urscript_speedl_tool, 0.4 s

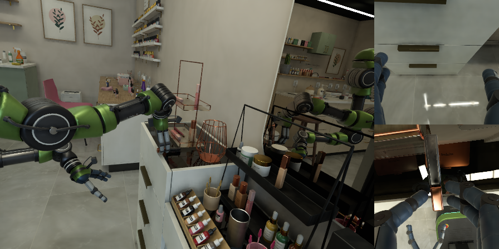R -62 352 766, 15 99 5, 34 0 -94, 24, tips 0 -21 145, 12 20 146, -12 21 146. L -294 556 752, 72 65 23, 29 2 -96, 126, tips 0 75 145, 12 -74 147, -12 -74 147. Camera 1231, 3 30 95, 99 -11 0

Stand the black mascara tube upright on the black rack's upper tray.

speedl(in_tool([0.000, 0.000, 0.000, 0.00, 0.00, 0.00]), a=5) # right
rq_move(219) # right
set_thumb([0.000, 0.010, 0.000]) # right
set_index([0.000, -0.011, 0.000]) # right
set_middle([0.000, -0.009, -0.001]) # right
speedl(in_tool([0.000, 0.000, 0.000, 0.00, 0.00, 0.00]), a=5) # left
rq_move(0) # left
set_thumb([0.000, 0.000, 0.000]) # left
set_index([0.000, 0.000, 0.000]) # left
set_middle([0.000, 0.000, 0.000]) # left
